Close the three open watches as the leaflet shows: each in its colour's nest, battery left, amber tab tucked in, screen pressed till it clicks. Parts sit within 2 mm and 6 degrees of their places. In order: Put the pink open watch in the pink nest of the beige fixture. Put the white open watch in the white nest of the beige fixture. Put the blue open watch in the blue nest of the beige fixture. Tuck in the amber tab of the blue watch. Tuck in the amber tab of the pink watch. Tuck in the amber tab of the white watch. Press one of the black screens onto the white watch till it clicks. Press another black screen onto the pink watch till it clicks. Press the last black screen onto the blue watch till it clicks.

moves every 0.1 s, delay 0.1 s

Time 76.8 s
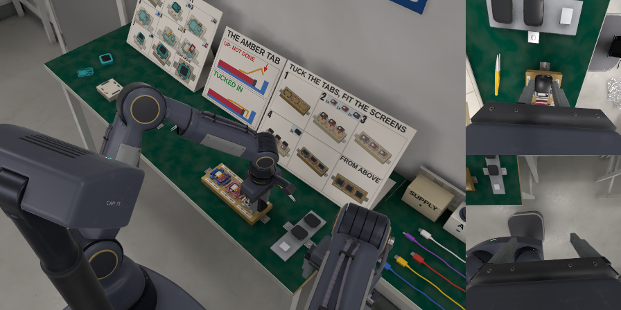C549 R549702339500600500575500434110e515642269 L520758427500600500429500430035e452660423

L489501510
L488503511
L492506507
L496509502
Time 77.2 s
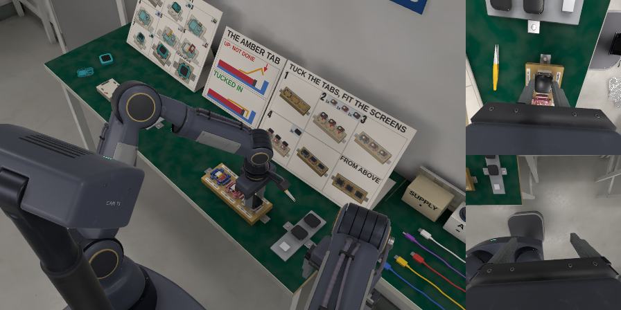C549 R549702339500600500575500434110e515642269 L516759431500600500429500430035e449659424

L498508500
L499505500
hold
L499502500
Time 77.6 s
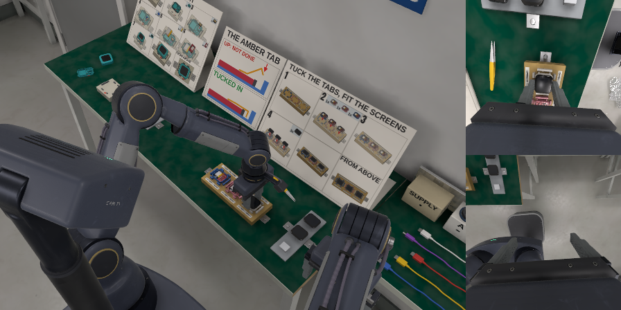C549 R549702339500600500575500434110e515642269 L515762432500600500428500430035e450660425

L499498500
L499495500
L499494500
hold
